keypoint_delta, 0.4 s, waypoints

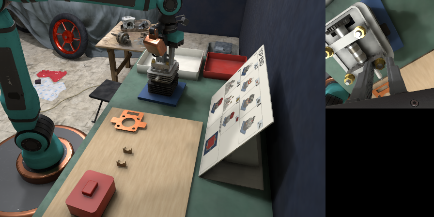R 19 482 887, 0 100 0, 81 0 -59, 21. Camera 1442, 0 63 77, 100 0 0

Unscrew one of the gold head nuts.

R501500500511500491487500510
